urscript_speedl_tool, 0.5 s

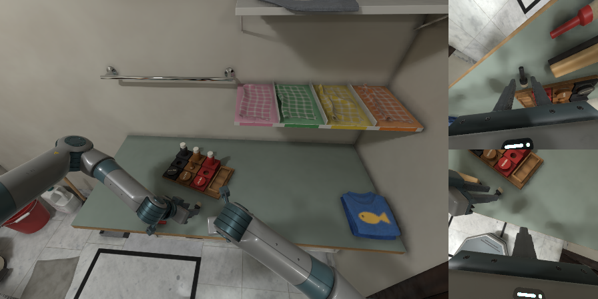R -1 687 313, -3 93 37, 100 0 7, 0. L -159 791 441, 31 83 47, -84 0 55, 42. Base. Camera 834, -2 71 71, 100 3 0

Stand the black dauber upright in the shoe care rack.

speedl(in_tool([0.000, 0.000, 0.000, 0.00, 0.00, 0.00]), a=5) # right
rq_move(255) # right
speedl(in_tool([0.012, 0.004, 0.023, 0.00, 0.00, 0.00]), a=5) # left
rq_move(172) # left
set_base([0.000, 0.000, 0.000])
